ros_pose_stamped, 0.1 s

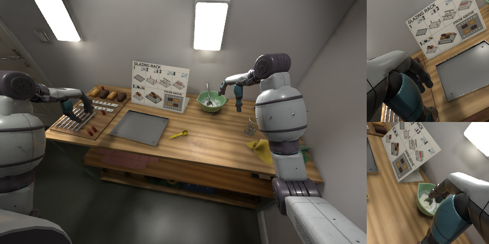R 740 -121 254, 0 0 -100, 82 57 0, 119, tips 21 -14 152, 30 130 154, 6 130 155. L 522 540 254, 0 0 -100, -100 0 0, 42, tips 21 -27 153, 34 -89 154, 9 -89 154. Base. Camera 145 13 697, 67 12 -73, 17 -99 0
right_pose: {position: {x: 0.7404, y: -0.1213, z: 0.2542}, orientation: {x: -0.462, y: -0.887, z: -0.001, w: 0.000}}
right_gripper: {position: 0.1190}
right_thumb: {thumb_x: 0.0213, thumb_y: -0.0135, thumb_z: 0.1519}
right_index: {index_x: 0.0299, index_y: 0.1296, index_z: 0.1536}
right_middle: {middle_x: 0.0058, middle_y: 0.1303, middle_z: 0.1545}
left_pose: {position: {x: 0.5223, y: 0.5396, z: 0.2537}, orientation: {x: 0.707, y: -0.707, z: -0.001, w: 0.000}}
left_gripper: {position: 0.0424}
left_thumb: {thumb_x: 0.0211, thumb_y: -0.0266, thumb_z: 0.1529}
left_index: {index_x: 0.0339, index_y: -0.0894, index_z: 0.1544}
left_middle: {middle_x: 0.0088, middle_y: -0.0892, middle_z: 0.1544}
base: {forward: 0.0000, left: 0.0000, turn_left: 0.000}

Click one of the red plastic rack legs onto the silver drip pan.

right_pose: {position: {x: 0.7405, y: -0.1214, z: 0.2542}, orientation: {x: -0.462, y: -0.887, z: 0.000, w: 0.000}}
right_thumb: {thumb_x: 0.0213, thumb_y: -0.0134, thumb_z: 0.1520}
right_index: {index_x: 0.0300, index_y: 0.1295, index_z: 0.1536}
right_middle: {middle_x: 0.0057, middle_y: 0.1302, middle_z: 0.1545}
left_pose: {position: {x: 0.5224, y: 0.5396, z: 0.2537}, orientation: {x: 0.707, y: -0.707, z: 0.000, w: 0.000}}
left_gripper: {position: 0.0428}
left_thumb: {thumb_x: 0.0211, thumb_y: -0.0264, thumb_z: 0.1529}
left_index: {index_x: 0.0341, index_y: -0.0897, index_z: 0.1546}
left_middle: {middle_x: 0.0087, middle_y: -0.0894, middle_z: 0.1544}
base: {forward: 0.0108, left: 0.0345, turn_left: -0.026}
